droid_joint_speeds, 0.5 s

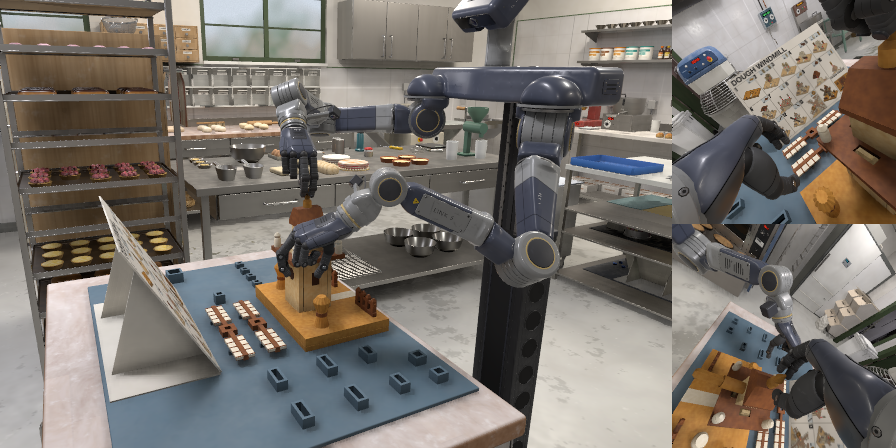R joints 29 89 -74 75 107 -67 -33, 546 -16 1202, 4 10 -99, 23 97 11, 23, tips 15 29 123, 24 69 125, 5 66 124, -10 42 57, -22 41 51. L joints 34 47 -54 88 38 -64 17, 613 115 1074, 15 -23 -96, -95 24 -20, 48, tips 15 -15 124, 24 -78 125, 6 -78 125, -10 -40 66, -21 -39 60. Torso joints 708. Base. Camera 998 977 1448, -45 -85 -28, -88 47 1

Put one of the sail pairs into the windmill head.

[0.52, -0.04, 0.03, 0.45, -0.10, 0.21, 0.34, 0.68, 0.000, -0.002, 0.001, -0.001, -0.003, 0.000, 0.002, 0.002, 0.001, 0.000, -0.001, 0.010, 0.000, -0.001, 0.009, -0.66, 0.31, 0.19, -1.13, 0.15, 0.41, 0.23, 0.51, 0.000, 0.000, 0.000, 0.000, 0.000, 0.000, 0.000, 0.000, 0.000, 0.000, 0.000, 0.000, 0.000, 0.000, 0.000, -0.004, 0.000, 0.000, 0.000]
